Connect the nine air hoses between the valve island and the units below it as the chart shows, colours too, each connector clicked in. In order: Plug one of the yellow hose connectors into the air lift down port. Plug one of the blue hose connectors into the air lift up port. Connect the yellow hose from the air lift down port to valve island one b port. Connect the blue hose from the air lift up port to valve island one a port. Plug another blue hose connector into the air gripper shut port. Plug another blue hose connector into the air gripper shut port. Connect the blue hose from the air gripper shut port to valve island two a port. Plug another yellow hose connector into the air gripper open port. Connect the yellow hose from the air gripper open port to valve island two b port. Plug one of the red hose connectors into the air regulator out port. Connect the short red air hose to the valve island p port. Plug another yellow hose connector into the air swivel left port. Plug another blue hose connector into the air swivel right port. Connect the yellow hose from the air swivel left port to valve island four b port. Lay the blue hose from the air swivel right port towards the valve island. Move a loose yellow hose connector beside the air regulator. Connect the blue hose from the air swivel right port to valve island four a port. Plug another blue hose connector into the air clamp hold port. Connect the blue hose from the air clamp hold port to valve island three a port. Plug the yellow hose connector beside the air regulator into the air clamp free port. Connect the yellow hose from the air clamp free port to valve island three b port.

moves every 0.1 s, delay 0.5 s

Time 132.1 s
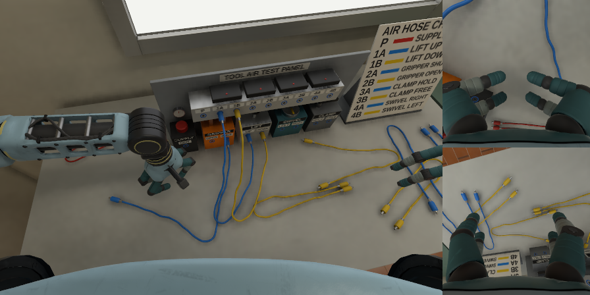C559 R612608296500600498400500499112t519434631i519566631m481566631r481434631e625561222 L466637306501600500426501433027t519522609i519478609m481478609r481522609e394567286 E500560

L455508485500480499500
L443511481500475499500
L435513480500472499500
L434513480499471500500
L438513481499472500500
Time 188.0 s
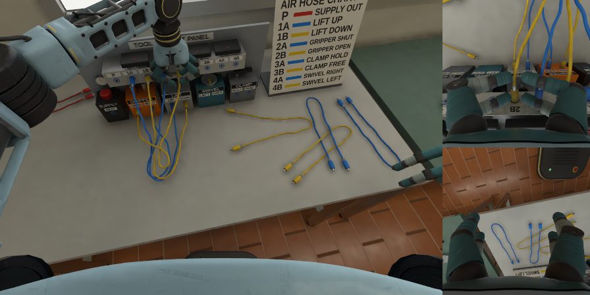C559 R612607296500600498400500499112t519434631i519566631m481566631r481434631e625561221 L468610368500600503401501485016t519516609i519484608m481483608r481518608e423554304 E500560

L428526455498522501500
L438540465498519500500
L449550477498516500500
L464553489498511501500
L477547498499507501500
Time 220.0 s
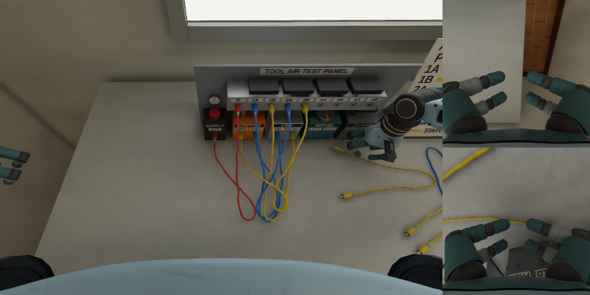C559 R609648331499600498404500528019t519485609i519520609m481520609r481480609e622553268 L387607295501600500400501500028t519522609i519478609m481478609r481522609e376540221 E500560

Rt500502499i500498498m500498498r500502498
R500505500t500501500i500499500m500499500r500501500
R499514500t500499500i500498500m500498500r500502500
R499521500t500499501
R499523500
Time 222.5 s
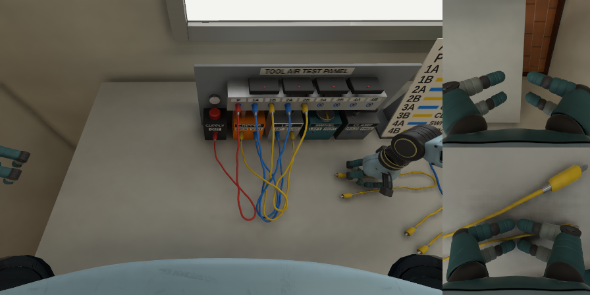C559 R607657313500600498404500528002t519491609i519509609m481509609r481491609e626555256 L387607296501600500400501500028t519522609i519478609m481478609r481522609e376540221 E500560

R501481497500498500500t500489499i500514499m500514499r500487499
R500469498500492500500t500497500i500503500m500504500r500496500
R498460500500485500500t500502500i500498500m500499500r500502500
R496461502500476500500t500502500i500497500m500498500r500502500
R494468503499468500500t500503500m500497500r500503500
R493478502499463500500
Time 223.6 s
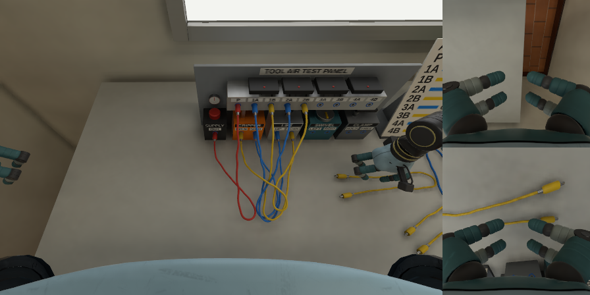C559 R606644312500600498400500507030t519477609i519523609m481524609r481477609e628553249 L387607296501600500400501500028t519522609i519478609m481478609r481522609e376540221 E500560

R492504498500459500500
R492504499500459500500
R493504500500459500500
R493504500500459500500
R494504501500460500500
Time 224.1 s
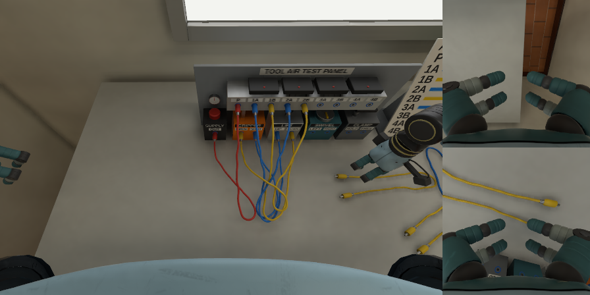C559 R604642313501600498411500455028t519478609i519522609m481522609r481478609e628553249 L387607296501600500400501500028t519522609i519478609m481478609r481522609e376540221 E500560

R495505501500463500500
R496508501500470500500
R497512501500477500500
R498512500500485500500
hold
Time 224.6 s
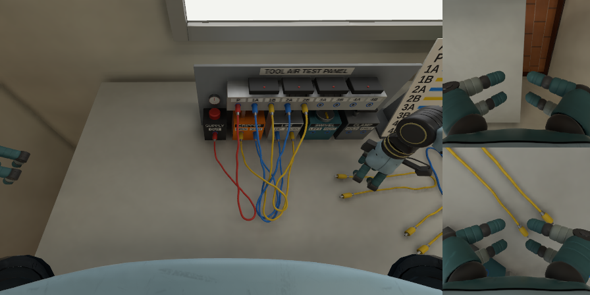C559 R601643313502600498447500415028t519478609i519522609m481522609r481478609e627553251 L387607296501600500400501500028t519522609i519478609m481478609r481522609e376540221 E500560

R500504499500496500500
hold
hold
hold
R499502499500499500500t500501500i500499500m500499500r500501500
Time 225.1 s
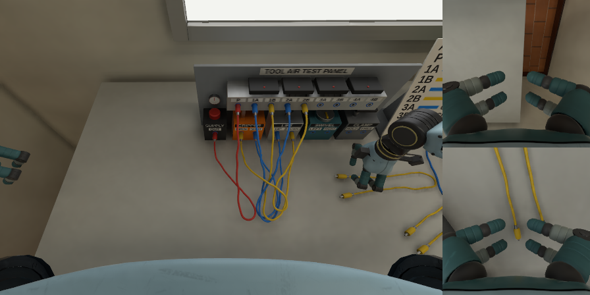C559 R600647314503600499483499401028t519478609i519522609m481522609r481478609e627554254 L387607296501600500400501500028t519522609i519478609m481478609r481522609e376540221 E500560

R498511500500494500500t500505500i500495500m500495500r500505500e498500510
R496521500500489500500e496501515
R496527501501489500500t500505500i500495500m500495500r500505500
R497527500t500505500i500495500m500495500r500505500
R499522499t500505500i500495500m500495500r500505500
R500516499t500505500i500495500m500495500r500505500
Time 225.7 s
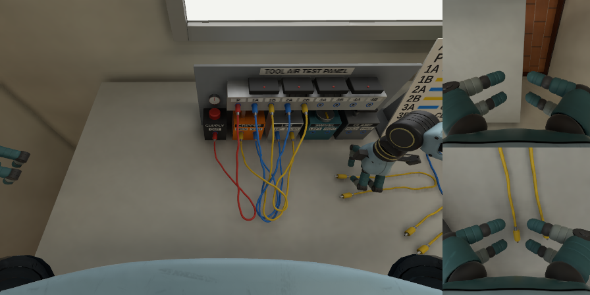C559 R600648314503600499487499401028t519478609i519522609m481522609r481478609e626554254 L387607296501600500400501500028t519522609i519478609m481478609r481522609e376540221 E500560

R501510499t500505500i500495500m500495500r500505500
R501509499t500505501i500495501m500501501r500499501
Rt500504501i500496501
Rt500504501i500496501
Rt500504501i500496501
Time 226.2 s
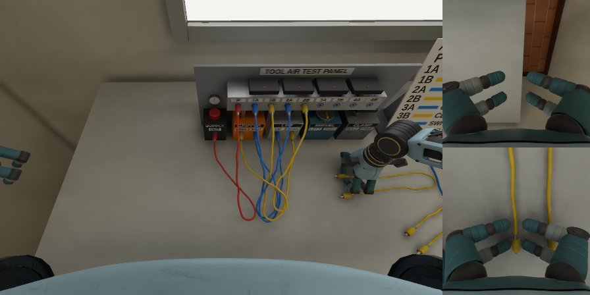C559 R598657314503600499497500400013t519486609i519515609m481515609r481485609e625556260 L387607296501600500400501500028t519522609i519478609m481478609r481522609e376540221 E500560

R501506499t500500501i500498501
R501503498499500500500t500502498i500495497m500495498r500505498
R501499499t500506495i500490493m500490494r500511494
R501493499t500509493i500486489m500486490r500515490
R501484499
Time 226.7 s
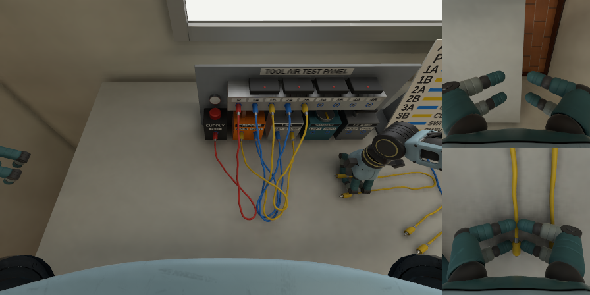C559 R599658315503600500498501400000t519493608i519509608m481513607r481487608e625556261 L388608296502600500400502500028t519522609i519478609m481478609r481522609e376540222 E500560

R501475500
R500469500
R500470499
R500474500
R501482499
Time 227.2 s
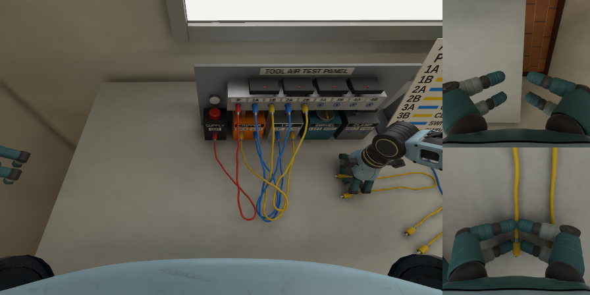C559 R599657314503600499498500400000t519493608i519508608m481512607r481488607e625556260 L387607296501600500400501500028t519522609i519478609m481478609r481522609e376540221 E500560

hold
hold
hold
hold
hold
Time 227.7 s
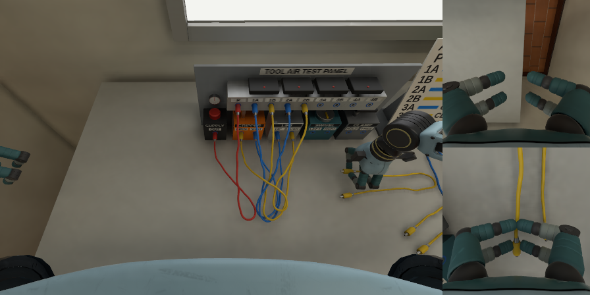C559 R599647314503600500498500400000t519494608i519507608m481512607r481489607e626554255 L387607296501600500400501500028t519522609i519478609m481478609r481522609e376540221 E500560

R498496501500506500500
R495492502500513500500
R491490504500523501500
R488490505500531501500
R486491506501537501500
R484491508501540501500
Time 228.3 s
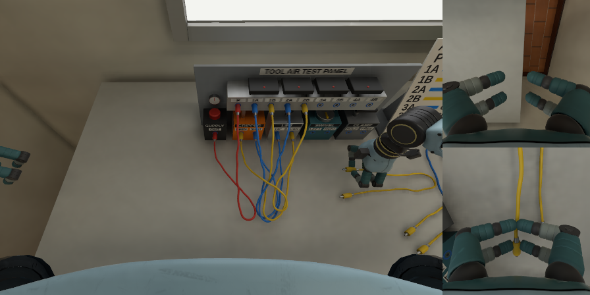C559 R599645314503600500498500400000t519494608i519507608m481512607r481489607e627553254 L387607296501600500400501500028t519522609i519478609m481478609r481522609e376540221 E500560

R483491509501541501500
R483490509501542501500e497496514
R483489509501542501500
R483488509501542501500
R484488508501542501500
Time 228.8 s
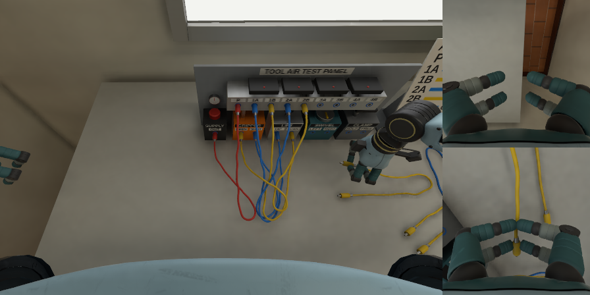C559 R595642316502600499469500405000t519494608i519507608m481512607r481489607e626553256 L387607296501600500400501500028t519522609i519478609m481478609r481522609e376540221 E500560

R485488508501542501500
R486489508501541501500
R486492508501539501500
R484499510501534501500
R480508513501528500500
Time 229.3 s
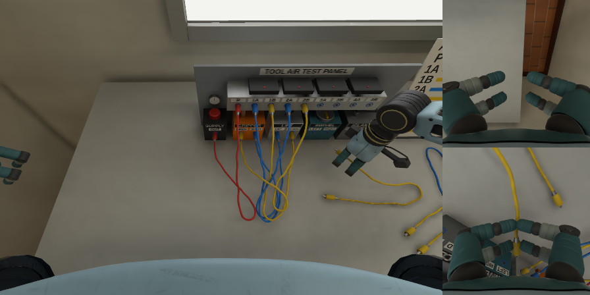C559 R589638319501600500424500435000t519494608i519507608m481512607r481489607e625552260 L387607296501600500400501500028t519522609i519478609m481478609r481522609e376540221 E500560

R475520516501519500500
R473529518e480507538
R478534514e481509533
R486533511e484507526
R494524508e489508516
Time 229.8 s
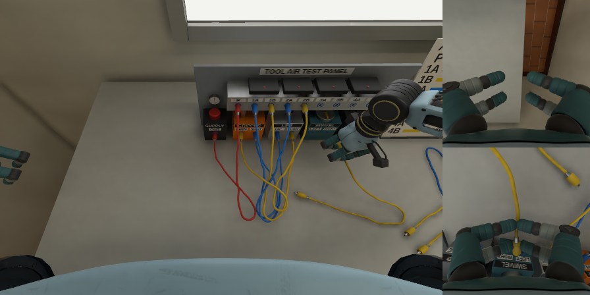C559 R582635323500600501402500482000t519494608i519507608m481512607r481489607e624552264 L387607296501600500400501500028t519522609i519478609m481478609r481522609e376540221 E500560

R498513508e492506511
R500504508e494503508
R501501507
R501500505
hold
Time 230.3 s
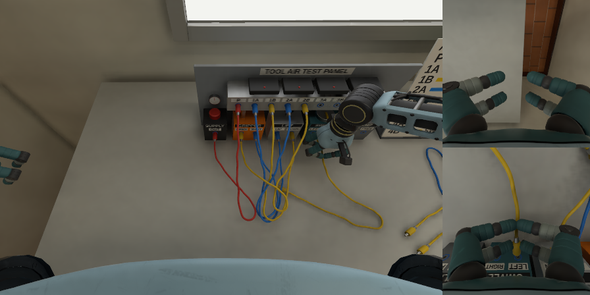C559 R574645329500600501400500499000t519494608i519507608m481512607r481489607e618554276 L387607295501600500400501500028t519522609i519478609m481478609r481522609e376540220 E500560

hold
hold
R500499499500501500500
hold
hold
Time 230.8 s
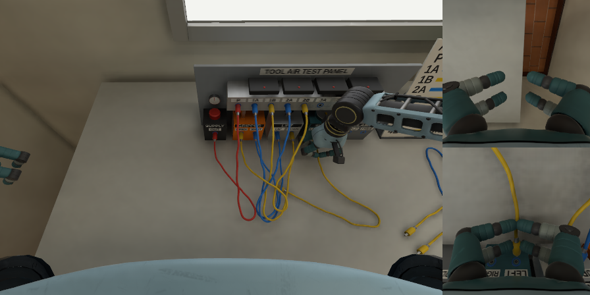C559 R573648332500600501400500499000t519494608i519507608m481512607r481489607e615556279 L387607295501600500400501500028t519522609i519478609m481478609r481522609e376540221 E500560

hold
R501499502
R501499505
R501499509
R500499511
R501499512
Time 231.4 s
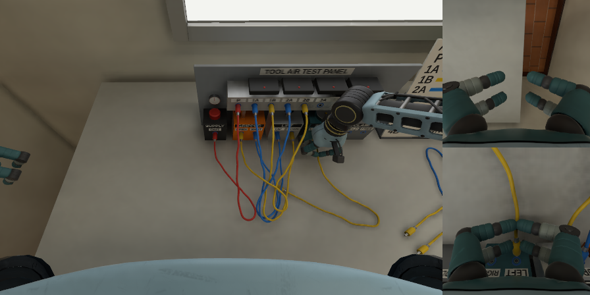C559 R573648332500600501400500500000t519494608i519507608m481512607r481489607e615556279 L387607295501600500400501500028t519522609i519478609m481478609r481522609e376540221 E500560

R501500513
R501500513
R501499512
R500500510
R500501509
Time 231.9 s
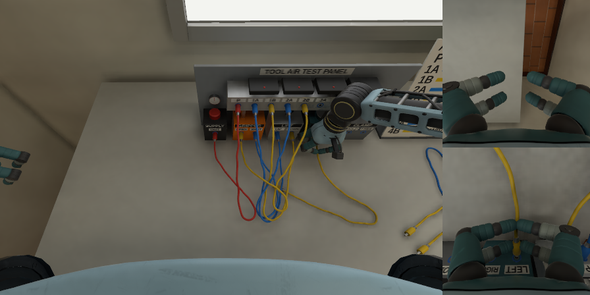C559 R573648335500600501400500500000t519494608i519507608m481512607r481489607e614556280 L387607295501600500400501500028t519522609i519478609m481478609r481522609e376540221 E500560

R501500507
R501498505
R502498502
R501499499
R501499497
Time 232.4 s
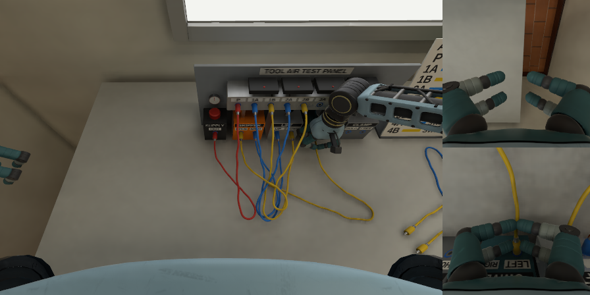C559 R573648340500600501400500499000t519494608i519507608m481512607r481489607e612557284 L387607296501600500400501500028t519522609i519478609m481478609r481522609e376540222 E500560

R501499495m500487490
hold
hold
hold
hold
R501498497t500506495i500489491m500488492r500511492
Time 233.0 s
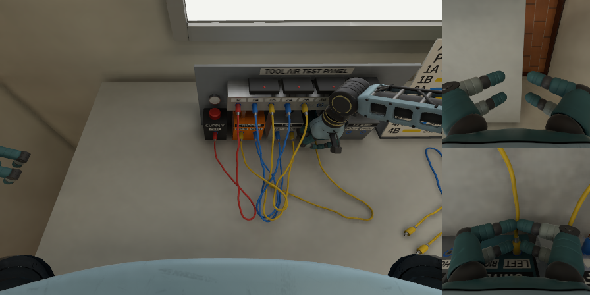C559 R574648339500600502400500499000t519494608i519507608m481512607r481489607e612557283 L387607296501600500400501500028t519522609i519478609m481478609r481522609e376540221 E500560

R501494496t500498499i500498497m500496497r500503497
R503485495t500489501i500510501m500506501r500493501
R507473491t500485501i500514501m500510501r500490501
R517460484t500485501i500515501m500511501r500488501
R525449476500502500500t500492501i500509501m500507501r500493501
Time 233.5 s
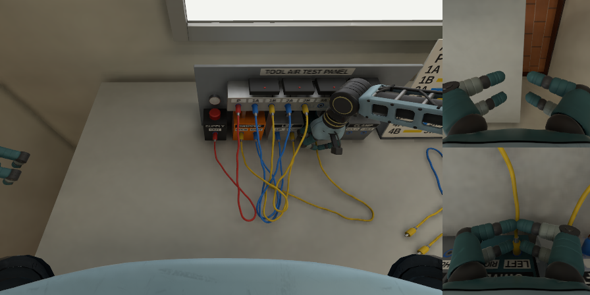C559 R574648338500600501400500499000t519494608i519507608m481512607r481489608e613556281 L387607295501600500400501500028t519522609i519478609m481478609r481522609e376540220 E500560

R524440466500506500500
R515435457499511500500
R495436451499515500500
R475442450498516500500
R452458453498514500500e501490495
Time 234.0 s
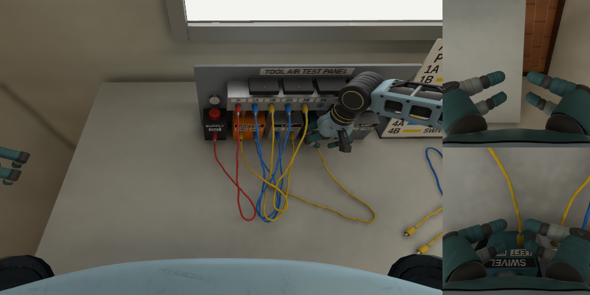C559 R576640336500600502400500500025t519479609i519520609m481521609r481479609e616554278 L387607295501600500400501500028t519522609i519478609m481478609r481522609e376540220 E500560

R436475457498511500500e492488518
R425492462498508500500
R420503466
R416510470498503501500
R414513472
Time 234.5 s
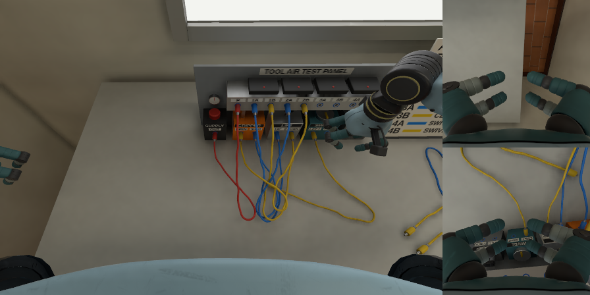C559 R577617320500600502401500515029t519477609i519522609m481522609r481478609e625549261 L387607296501600500400501500028t519522609i519478609m481478609r481522609e376540221 E500560

R415514474
R419514475499501502500
R430512477e440503550
R444510481 Le500500501
R464506486499500502500
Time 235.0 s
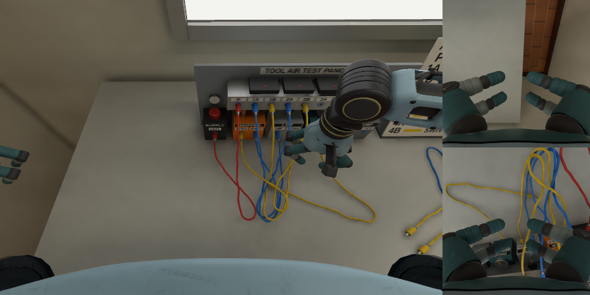C559 R548614307501600501403501524029t519478609i519522609m481522609r481478609e619545274 L387607296501600500400501500028t519522609i519478609m481478609r481522609e376540221 E500560

hold
R493501496
hold
hold
hold
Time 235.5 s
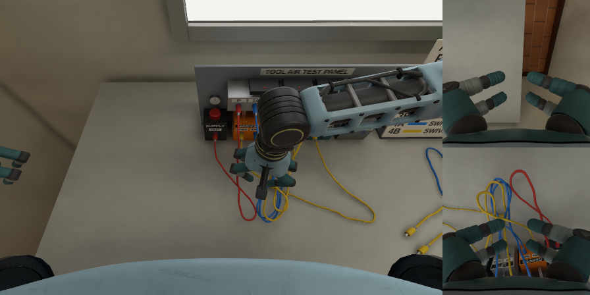C559 R521619299501600500403501525029t519478609i519522609m481522609r481478609e597546296 L388607295501600500400501500028t519522609i519478609m481478609r481522609e376540220 E500560

hold
B498494500
B495484500
B492471500
B489460501
B486451501
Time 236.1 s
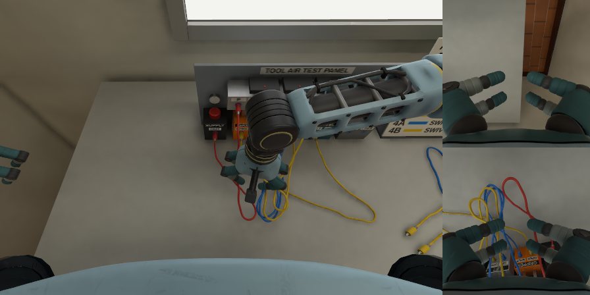C559 R518619298500600499403500525029t519478609i519522609m481522609r481478609e593546299 L388607295501600500400501500028t519522609i519478609m481478609r481522609e376540220 E500560

B484443501
B482438500
B481435500
B481434500
B482435501
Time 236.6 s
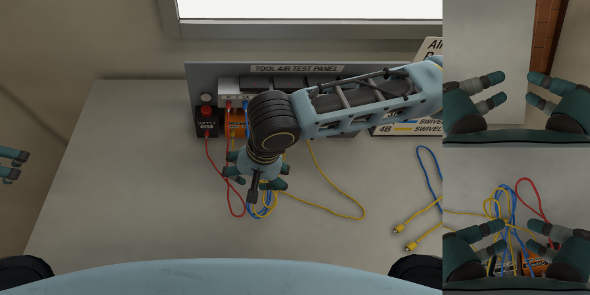C559 R519619298500600499403500525029t519478609i519522609m481522609r481478609e596546298 L389607295502600500400502500028t519522609i519478609m481478609r481522609e378540220 E500560

B483439501
B484445501
B486453500
B489463500
B493474500
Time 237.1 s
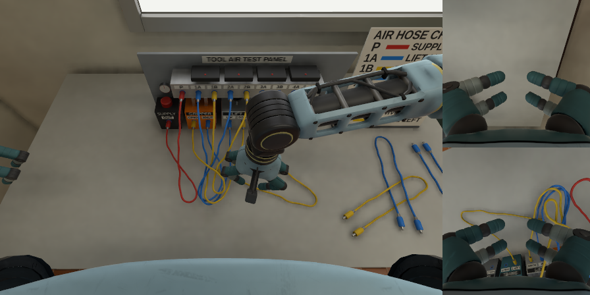C559 R518619298500600499403500525029t519478609i519522609m481522609r481478609e593546299 L388607295501600500400501500028t519522609i519478609m481478609r481522609e376540220 E500560

B496486500
hold
hold
hold
hold
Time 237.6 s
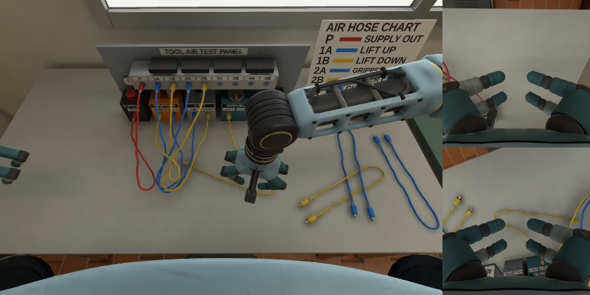C559 R517619298499600499403500525029t519478609i519522609m481522609r481478609e592546299 L387606296501600500400501500028t519522609i519478609m481478609r481522609e375540221 E500560

hold
hold
hold
hold
hold
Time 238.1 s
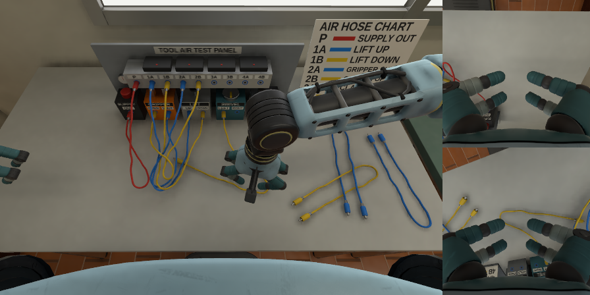C559 R518619298500600499403500525029t519478609i519522609m481522609r481478609e594546299 L388607295502600500400502500028t519522609i519478609m481478609r481522609e377540220 E500560

hold
hold
R492512504500502500500t500505500i500495500m500495500r500505500
R481525511500503500500
R468540519500505500500t500505500i500495500r500505500
